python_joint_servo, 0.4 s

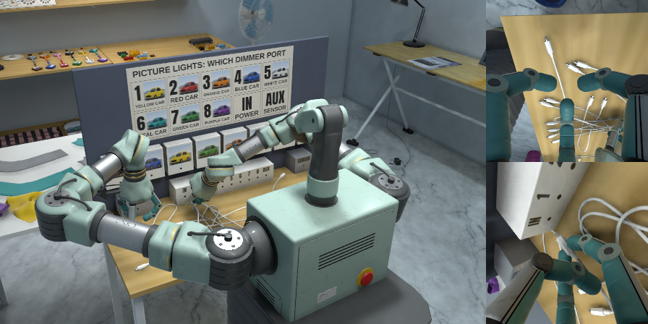R joints 101 9 -120 89 -139 59 87, 647 20 49, 61 15 -78, -79 9 -61, 20, tips 0 28 102, 8 4 147, -15 5 151. L joints 99 49 -89 107 -124 117 45, 485 258 138, 5 2 -100, 90 43 5, 27, tips 0 22 132, 19 -11 132, -19 -11 132. Torso joints 279. Base. Camera -627 583 924, 76 -45 -47, -51 -86 0
right.servo_j([1.767, 0.158, -2.102, 1.560, -2.419, 1.023, 1.522])
right.gripper.move(0.020)
right.move_thumb(0.000, 0.028, 0.102)
right.move_index(0.008, 0.004, 0.147)
right.move_middle(-0.015, 0.005, 0.151)
left.servo_j([1.735, 0.855, -1.562, 1.874, -2.166, 2.034, 0.789])
left.gripper.move(0.027)
left.move_thumb(0.000, 0.022, 0.132)
left.move_index(0.019, -0.011, 0.132)
left.move_middle(-0.019, -0.011, 0.132)
torso.move(0.279)
base.move(0.000, 0.000, 0.000)

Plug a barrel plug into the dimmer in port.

right.servo_j([1.738, 0.150, -2.100, 1.498, -2.403, 0.993, 1.490])
right.gripper.move(0.005)
right.move_index(-0.001, 0.003, 0.142)
right.move_middle(-0.005, 0.003, 0.147)
left.servo_j([1.617, 0.904, -1.515, 1.947, -2.200, 2.015, 1.105])
left.move_middle(-0.018, -0.010, 0.132)
